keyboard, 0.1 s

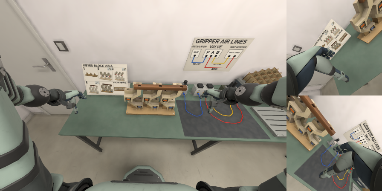R 316 389 292, 0 100 0, 3 0 100, 81, tips 13 -9 104, 18 84 106, 4 87 105, -10 88 102. L -325 399 295, 0 100 0, -2 0 -100, 79, tips 13 7 104, 17 -85 105, 3 -85 106, -11 -86 102. Base. Camera 728, 0 75 67, 100 0 0

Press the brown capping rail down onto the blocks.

esc
